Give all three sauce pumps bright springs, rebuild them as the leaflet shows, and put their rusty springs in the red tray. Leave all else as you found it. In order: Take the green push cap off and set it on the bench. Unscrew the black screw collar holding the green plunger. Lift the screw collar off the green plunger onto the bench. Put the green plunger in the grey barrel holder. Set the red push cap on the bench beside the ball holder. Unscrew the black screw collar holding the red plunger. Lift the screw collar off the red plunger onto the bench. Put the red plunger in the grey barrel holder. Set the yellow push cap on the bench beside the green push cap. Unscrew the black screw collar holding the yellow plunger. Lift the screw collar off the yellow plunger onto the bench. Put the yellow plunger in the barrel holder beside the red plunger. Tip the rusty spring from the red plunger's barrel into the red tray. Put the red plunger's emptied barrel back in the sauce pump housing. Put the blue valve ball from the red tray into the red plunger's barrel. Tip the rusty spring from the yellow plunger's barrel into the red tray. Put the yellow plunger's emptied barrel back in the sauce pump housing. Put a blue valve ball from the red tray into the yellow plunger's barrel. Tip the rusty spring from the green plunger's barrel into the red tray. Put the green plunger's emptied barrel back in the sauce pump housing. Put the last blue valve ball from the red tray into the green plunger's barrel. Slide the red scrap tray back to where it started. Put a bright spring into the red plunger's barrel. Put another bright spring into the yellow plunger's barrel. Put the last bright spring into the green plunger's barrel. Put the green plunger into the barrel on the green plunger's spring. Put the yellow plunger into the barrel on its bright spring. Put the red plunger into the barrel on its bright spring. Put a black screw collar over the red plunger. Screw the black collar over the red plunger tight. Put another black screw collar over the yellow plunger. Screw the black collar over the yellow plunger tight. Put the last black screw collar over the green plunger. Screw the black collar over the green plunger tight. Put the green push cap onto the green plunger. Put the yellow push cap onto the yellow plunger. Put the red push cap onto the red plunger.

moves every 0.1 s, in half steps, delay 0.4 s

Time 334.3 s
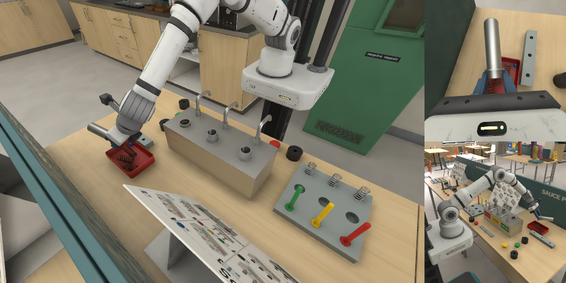C545 R420612365444581520539504592032e507509404

R521464507489498474500
R525464510489496474500
R527464509491496473500
R529466510491498473500
R532472511490498471500
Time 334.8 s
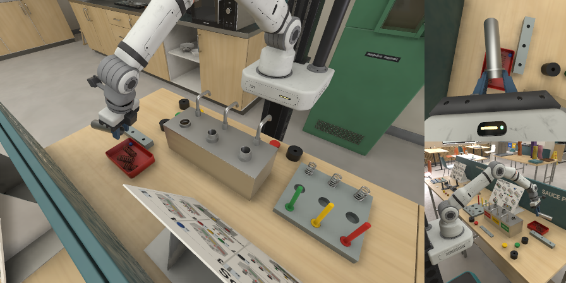C545 R425603366466594510538504592032e507502411

R533472513490496471500
R531468514491496473500
R532466511491496473500
R532466511491498473500
R533466513491498473500
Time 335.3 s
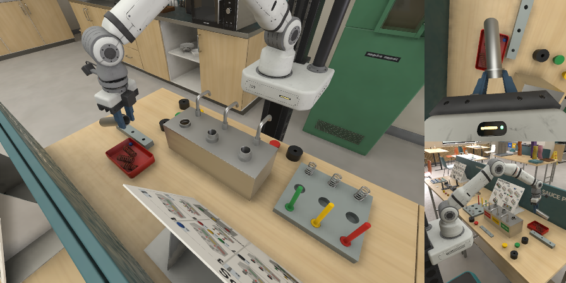C545 R434595369492600500536503593032e506498417

R533466513491496473500
R535466512491496473500
R535468512493496472500
R533470513492496470500
R534474514492496470500
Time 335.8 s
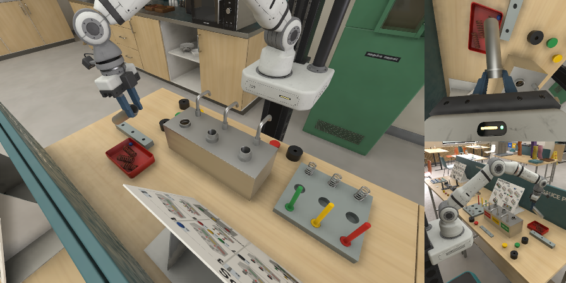C545 R441587371515598491534503594032e505496421

R535476516493496472500
R538478514493496472500
R540480514493494472500
R540484514495494471500
R541486515495494471500
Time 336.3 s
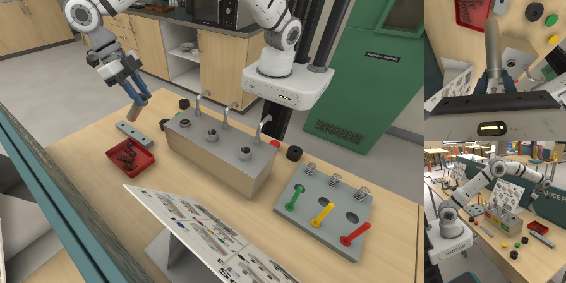C545 R451579374541590484531502595032e502496424

R541488515495494471500
R541488515495494471500
R540486514495494471500
R540484514493494472500
R538486514494494474500
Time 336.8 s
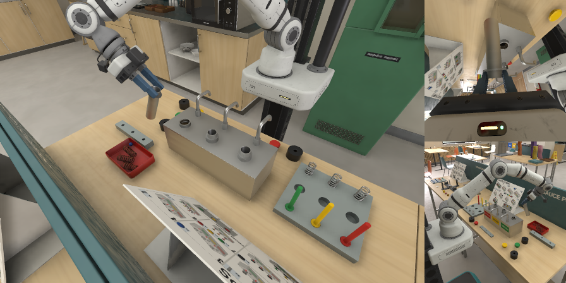C545 R463574378566573482526501597032e500498427

R534490514496496478500
R525500510496498484500
R519510506498498492500
R515518504500498496500
R513520503500500496500
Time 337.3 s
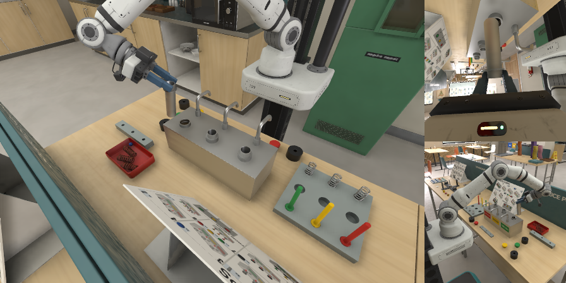C545 R474571382583552482521500598032e499499427

R507518501
R503516501499500498500
R503508501
hold
hold
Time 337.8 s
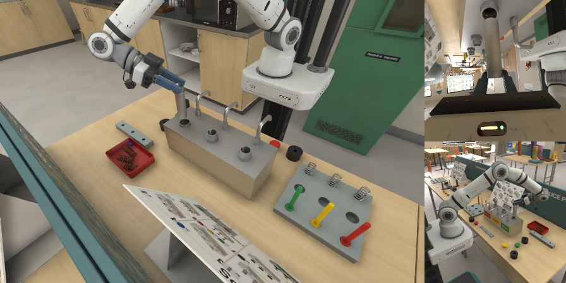C545 R478575383587546482520500598032e498500427

hold
hold
hold
R500502500
R501504497
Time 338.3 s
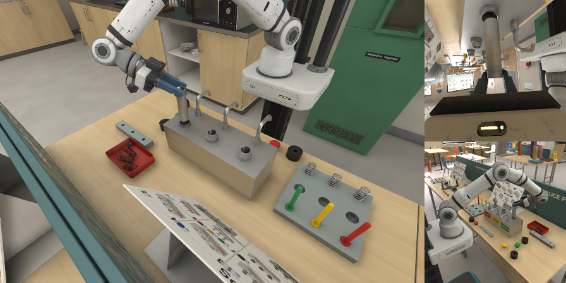C545 R478577383587545482520500598032e497501427

R501506497
R501506497
R500506500
R500508500
R500508500
R500506500
R500506500
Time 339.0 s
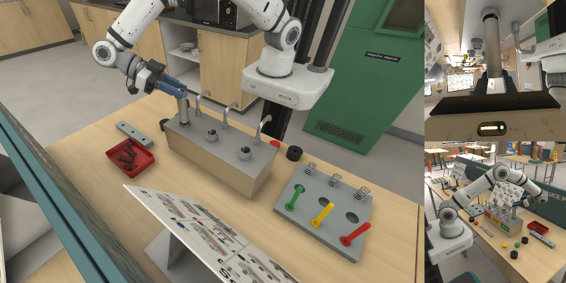C545 R479578382587545482520500598032e497502426

R501506502
R501504502
hold
hold
hold
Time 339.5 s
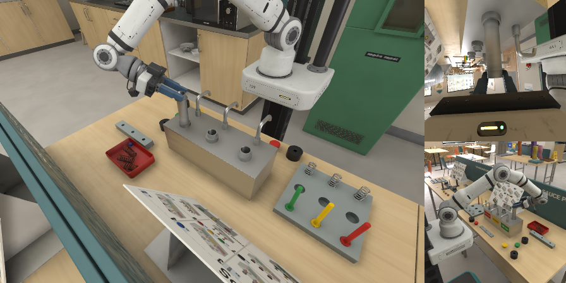C545 R478581382587546482520500598032e496503426

R500510500
R500524500
R500532500
R501532502
R501532502
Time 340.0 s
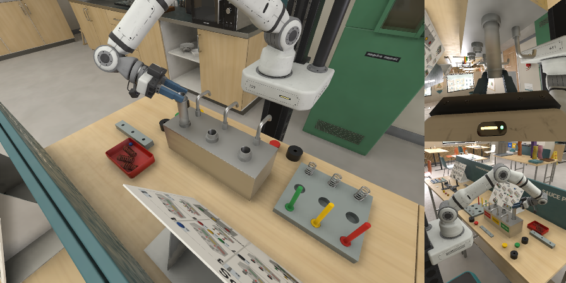C545 R479581382587546482520500598032e496503426

R501532502
R500532500
R499532498
R500532500
R501534502
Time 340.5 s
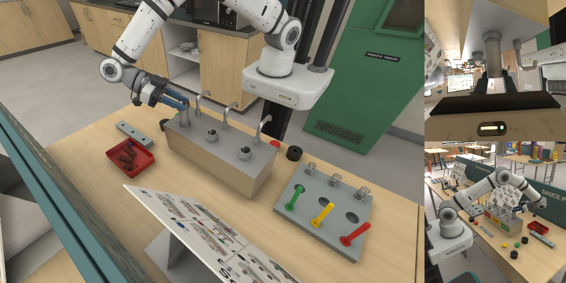C545 R479591382587545482520500598032e493509424

R498528501
R498520501
R501516502
R501512502
R500510500
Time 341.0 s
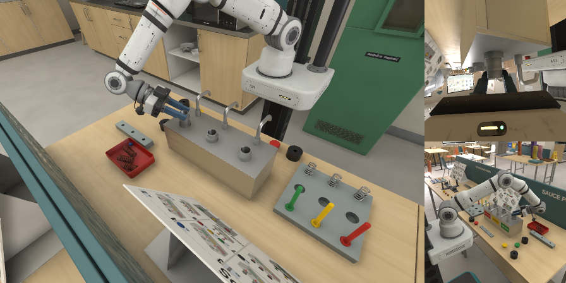C545 R478601382587545482520500598032e491514423

R500508500
R500504500
hold
hold
R501502502500500500519
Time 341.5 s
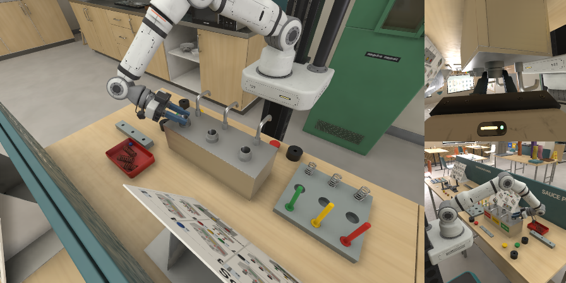C545 R478604382587545482520500598032e490516422

hold
hold
hold
hold
hold
hold
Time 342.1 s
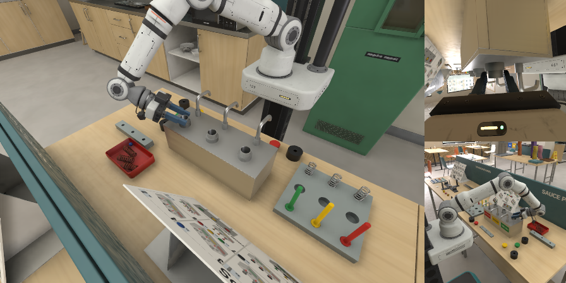C545 R478604382587545482520500598041e489517422

hold
hold
hold
R499500498
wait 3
R498482501
R494466501501500502460
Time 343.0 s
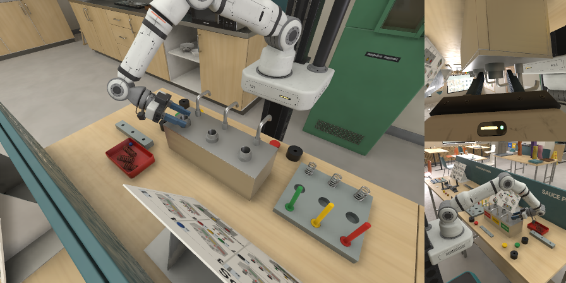C545 R478605382587545482520500598051e489517422

R487462500502502508460
R478470500504504513460
R462490501505508520460
R450510502507510523460
R443516502508512525500
R442516500509512527500
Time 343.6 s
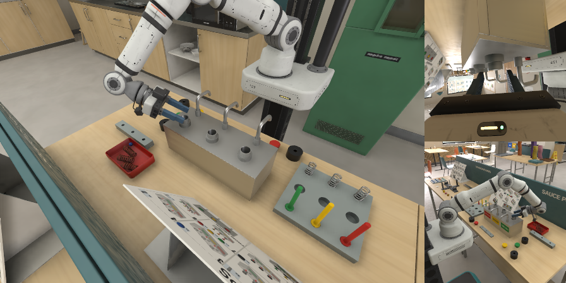C545 R476598382585549482521500598044e491512424

R444514499508512530500
R445516501508510530500
R443516502509510527500
R442516500509512527500
R444516499509512527500
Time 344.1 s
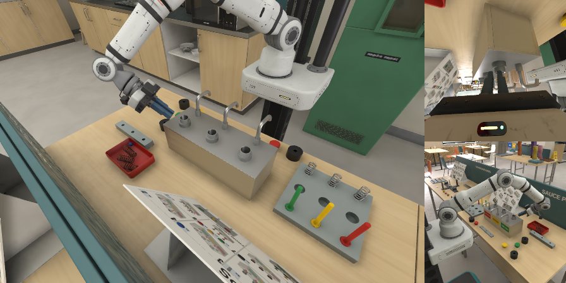C545 R462601382570568478531499595000e491510426

R445516501510512529500
R445520502510512529500
R445522502511512526500
R446526504511514526500
R448530503512514525500
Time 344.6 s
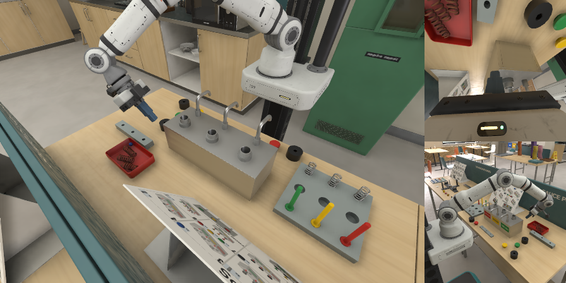C545 R446605382548585479541500591000e491510427

R449532505514514524500
R447536506514516524500
R449536505514516524500
R452536506513514522500
R457536503512512521500
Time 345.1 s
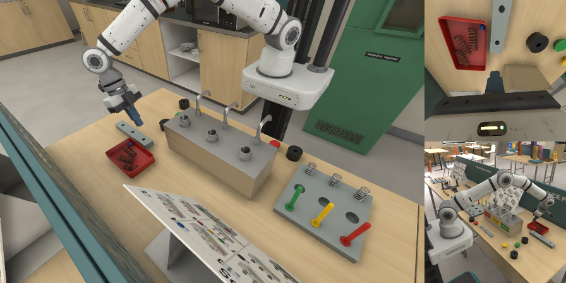C545 R432612383524596484551501586000e490513425

R462536505512512519500
R475536503507508514500
R487534502504504507500
R497530499
R501526497501500502500
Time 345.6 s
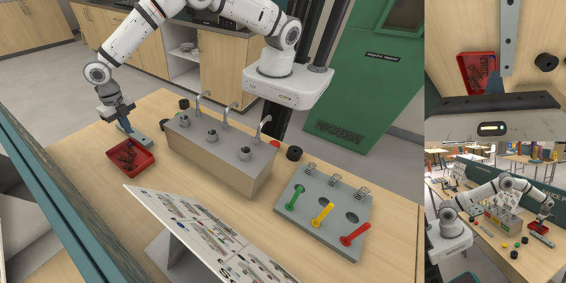C545 R419622385503600494562502578000e488519422

R502516499
hold
hold
R499504503
R498512505
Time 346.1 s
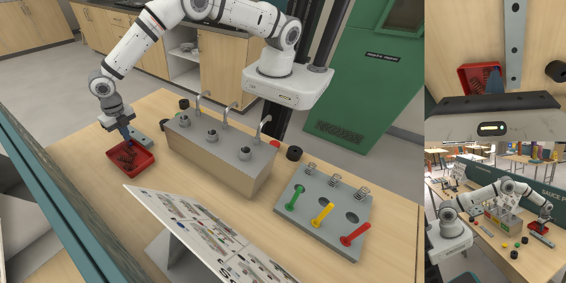C545 R416631385498600497564503577000e487524421

R498514505
R498514501
R500514500
R500514500
R499512503
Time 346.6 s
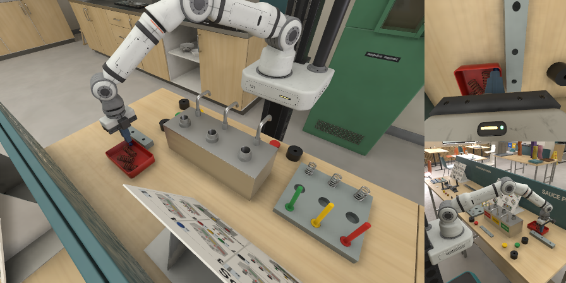C545 R416633386498600497564504577000e487525421

R501510502
R500506500
hold
hold
hold
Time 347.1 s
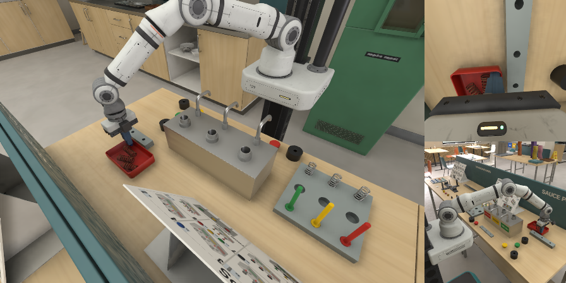C545 R416636386498600497564504577000e486527421

hold
R524502481
R545498464
R541488466
R524476481500500500526
R511470495
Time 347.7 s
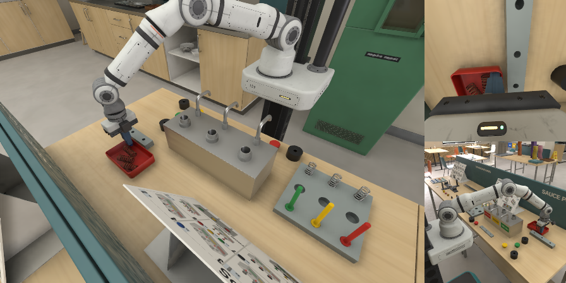C545 R416636385497600497564504577000e487526420

R504474498
R500486500
hold
hold
hold
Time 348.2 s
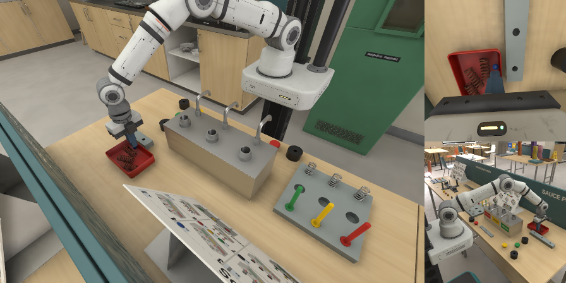C545 R423632380497600497564504577000e490521417

hold
hold
hold
hold
hold
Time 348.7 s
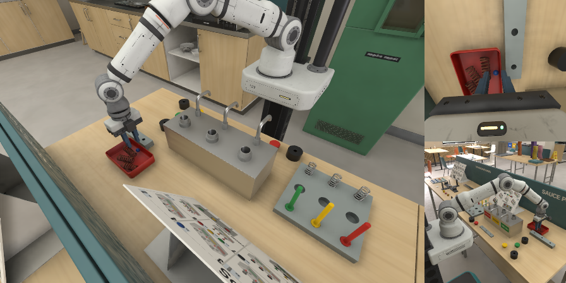C545 R423630380498600497564504577026e491520418

hold
R500500500500494500505
R501500497500486500500
R503500496500478500500
R503500496500470500497
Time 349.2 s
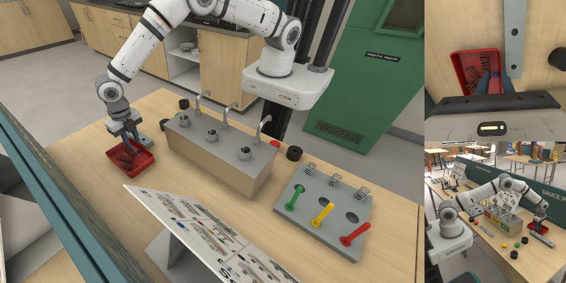C545 R423630380498600497564504577026e491520418

R504498498500466500500
R502498499500464500500
R502498499500464500500
R504498498500464500500
R504498498500464500500
